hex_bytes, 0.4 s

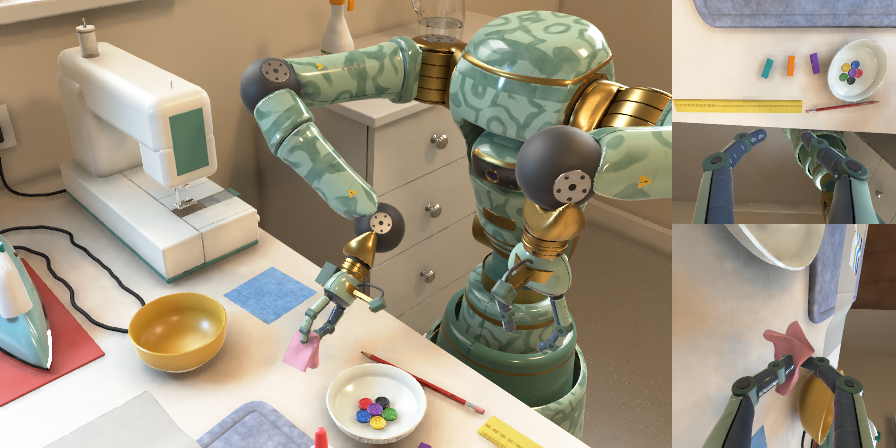R -33 565 628, -52 63 -58, -41 -78 -47, 0, tips 0 4 94, 0 15 96. L 176 406 460, 0 100 0, -67 0 74, 26, tips 0 18 97, 0 -19 97. Camera 597, 0 53 85, 100 0 0

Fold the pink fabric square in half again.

7FB6937ABAA58047FEFFF800800800800800800800800800800800800AE8800800800800800800
